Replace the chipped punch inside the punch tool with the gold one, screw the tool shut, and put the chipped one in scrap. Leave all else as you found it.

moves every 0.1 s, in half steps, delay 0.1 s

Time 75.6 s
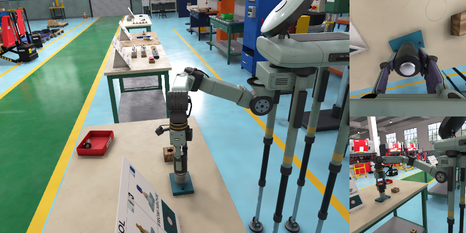C526 R499649457500600500540500591050e515598545

R500502500500624500500
R500502500500618500500
R500502500500576500500
R500502500500532500500
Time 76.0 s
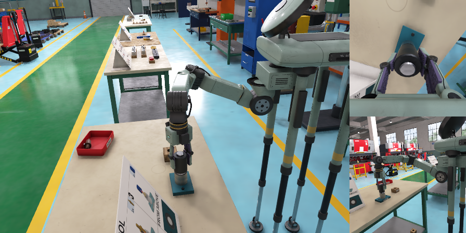C526 R499649457500600500592500538050e517595545

hold
hold
R500502500500494500514
R500500500500484500509
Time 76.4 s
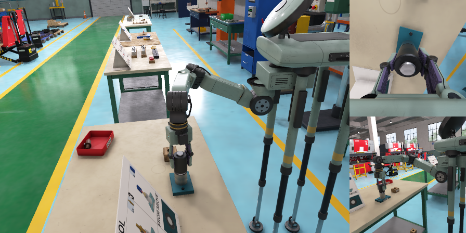C526 R499649457500600500593500537052e517594545

R500498500500444500500
R500498500500404500500
R499500498500382500500
R501500497500376500500e488532497
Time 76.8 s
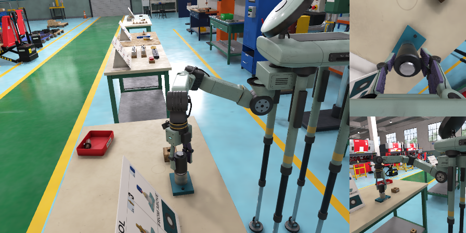C526 R499649457500600500559500581059e515598545

R500500500500374500500
R500500500500374500500
R500500500500374500500
R500500500500376500500
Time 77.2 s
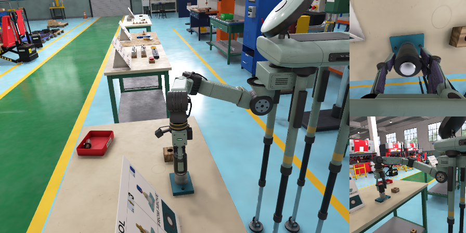C526 R499649457500600500474500597059e513604545

R500500500500376500500
R500500500500374500500
R502500499500378500500
R502500499500376500500
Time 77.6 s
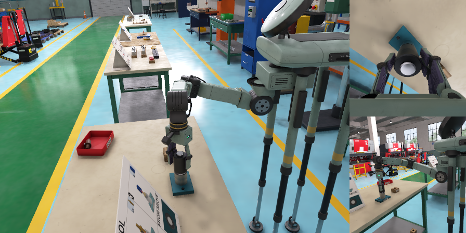C526 R499649457500600500409500542059e512608544

R500500500500376500500e500500500
R500500500500374500500
R498500501500376500500
R500502500500376500500e500500500
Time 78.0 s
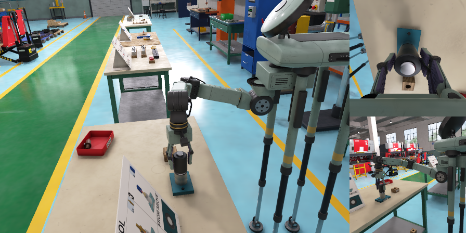C526 R499648457500600500410500457059e511609544

R500502500500376500500e504488503
R500498500500376500500
R500498500500378500500
R500500500500374500500e500498500
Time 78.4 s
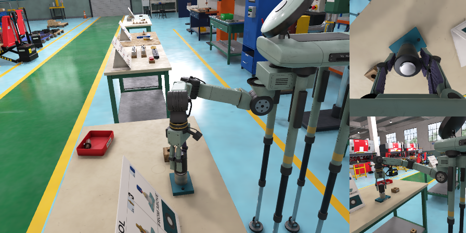C526 R499648457500600500476500403059e512609544

R500502500500376500500
R500500500500386500460e500500500
R500500500500424500460
R500500500500470500460
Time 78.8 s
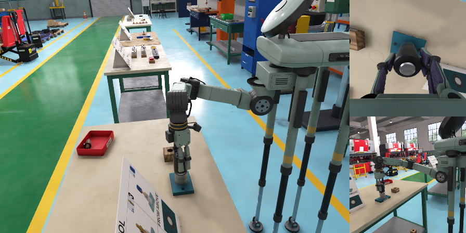C526 R499649457500600500548500412054e512609544

R500500500500494500460
R500500500500500500490
R500500500500502500490
R500500500500502500490
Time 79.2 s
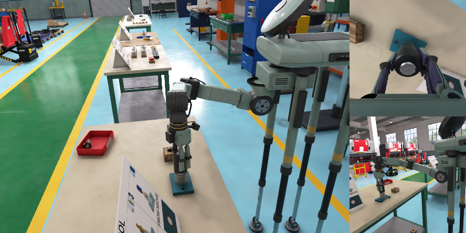C526 R499649457500600500551500414051e511609544

hold
R500500500500508500500
R500502500500548500500
R500504500500594500500
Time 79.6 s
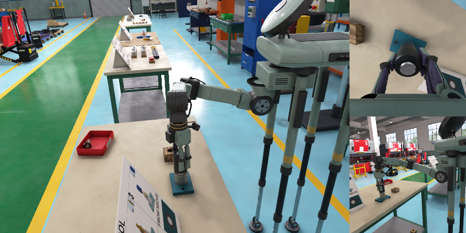C526 R499649457500600500539500408050e512608544

R500506500500620500500
R500506500500624500500
R500506500500626500500
R500506500500626500500
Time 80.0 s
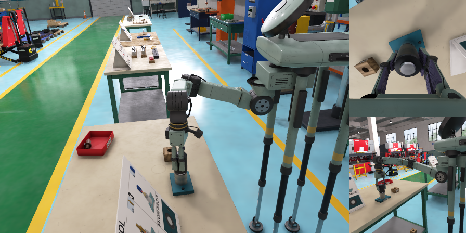C526 R499649457500600500455500411050e513604545

R500506500500624500500
R500506500500624500500
R500506500500626500500
R500506500500626500500
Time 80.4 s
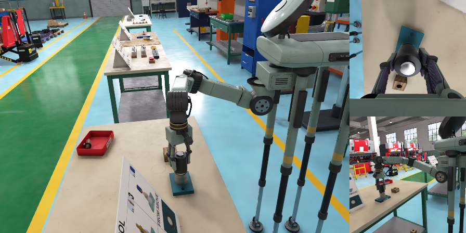C526 R499649457500600500402500478050e515599545

R500506500500624500500e500498500
R500506500500622500500
R500506500500626500500e497508499
R500506500500626500500e499504498
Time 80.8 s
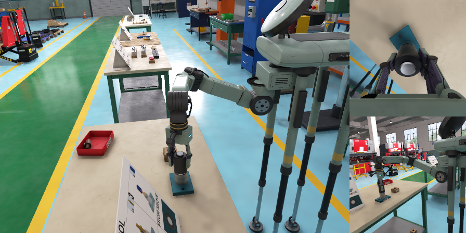C526 R499649457500600500421500562050e515598545

R500506500500624500500e497506499
R500506500500626500500e497504499
R500506500500624500500
R500506500500624500500e497506499
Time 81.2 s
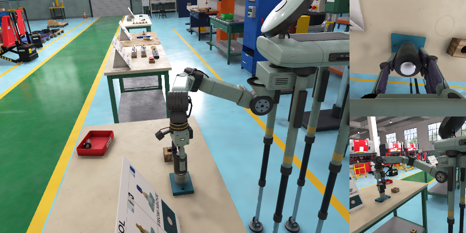C526 R499649457500600500498500600050e515598545

R500506500500624500500
R500506500499628498500e501496502
R500506500499624498500e498504501
R500506500500618500500e496508502
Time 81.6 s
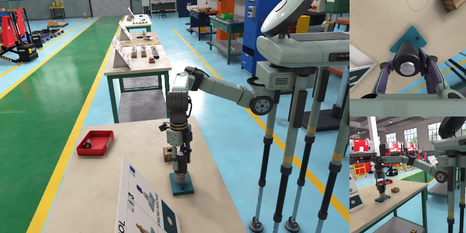C526 R499649457500600500575500566050e515598545

R500506500500578500500
hold
R500504500500506500500
hold
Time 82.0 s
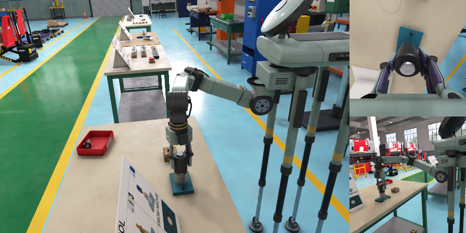C526 R499649457500600500593500536050e515598545

hold
R500502500500494500514
R500500500500484500509
R500500500500444500500
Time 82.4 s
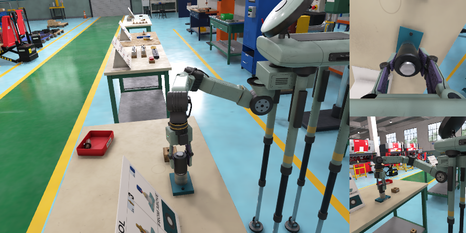C526 R499649457500600500592500540055e515598545

R500498500500404500500
R500500500500382500500
R500502500500374500500
R500500500500376500500
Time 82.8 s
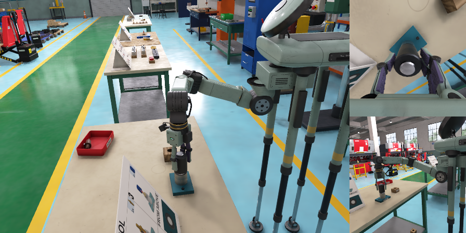C526 R499649457500600500539500592060e513602545

R500500500500378500500
R500500500500376500500
R500502500500376500500e492530497
R502500499500376500500
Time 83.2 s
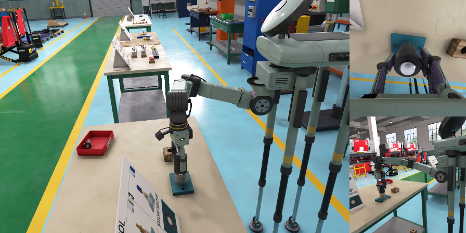C526 R499649457500600500454500589060e512607544

R500500500500378500500
R500500500500376500500e502492499
R500502500500376500500
R500500500500376500500
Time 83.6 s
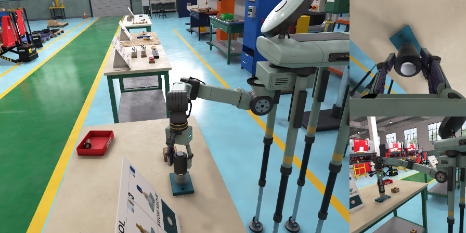C526 R499649457500600500402500521060e512608544

R500500500500378500500e497508499
R500500500500376500500e503490501
R500500500500376500500
R500500500500374500500
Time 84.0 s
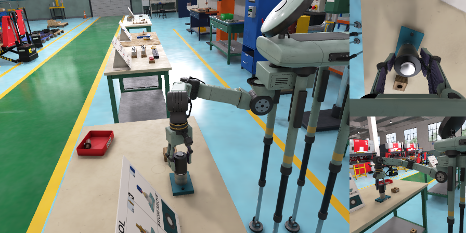C526 R499649457500600500421500439060e512608544

R499500498500374500500e500500500
R500500500500376500500e503488501
R500498500500378500500
R500500500500376500500
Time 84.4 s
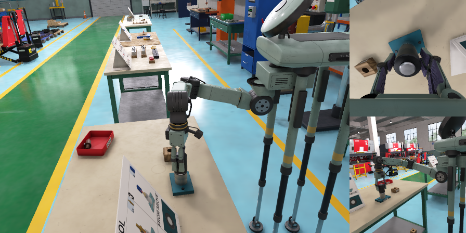C526 R499649457500600500497500400060e512608544

R500502500500384500460e501496502
R500502500500426500460
R500498500500468500460e504486505
R500500500500494500460
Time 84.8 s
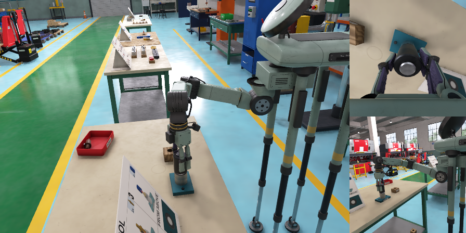C526 R499649457500600500551500414051e512607544

R499500498500500500460
R499500498500502500490
R499500498500502500490
R501500497498500501490
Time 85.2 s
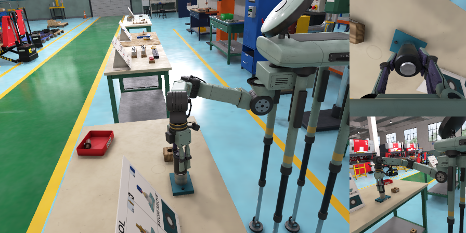C526 R499649457500600500551500414050e512607544

R501500497498508501500
R501502497500550500500
R499504498500596500500
R499506498500620500500
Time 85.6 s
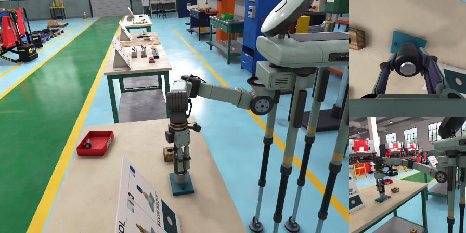C526 R499649457500600500520500402050e512605545

R499506498500626500500
R499506498500626500500
R499506498500628500500
R499506498500626500500
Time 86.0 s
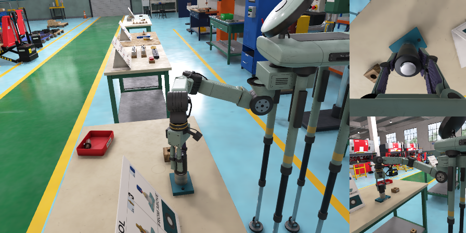C526 R499649457500600500438500421050e514601545

R499506498500628500500
R499506498500626500500e503494501
R500506500500628500500
R500506500500628500500e496510500
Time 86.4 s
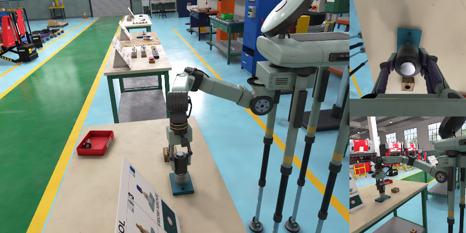C526 R499649457500600500400500499050e515598545

R500506500500626500500
R500506500500626500500e497506499
R500506500500628500500e497506499
R500506500500628500500
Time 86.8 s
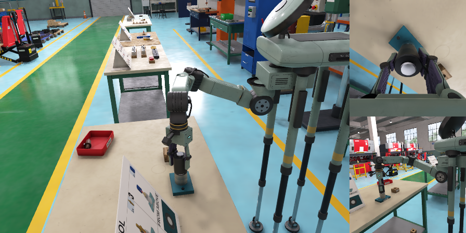C526 R499649457500600500435500576050e515599545

R500506500500628500500e497506499
R500506500500628500500
R500506500500626500500e503494501
R500506500499628498500e498504501
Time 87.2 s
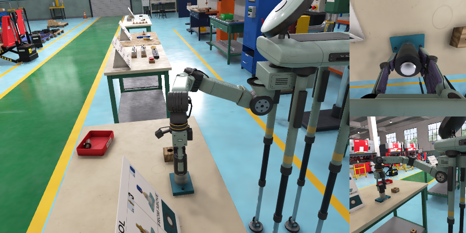C526 R499649457499600500519500598050e515598545

R500506500499628498500e496508502
R502506499499628498500
R502506499500618500500
R502506499500576500500
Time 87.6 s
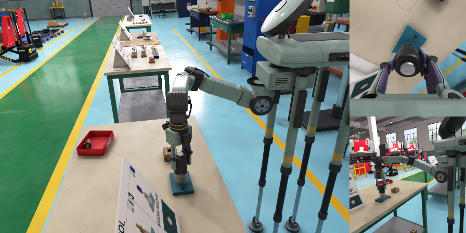C526 R499649457500600500588500548050e516596545

R502506499500530500500
hold
hold
R502502499500498500515
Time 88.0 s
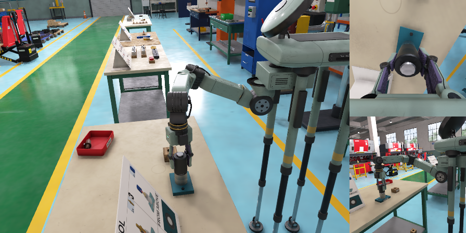C526 R499649457500600500593500537050e516595545

R502500499500486500510
R502500499500446500500
R500500500500404500500
R498500501500380500500
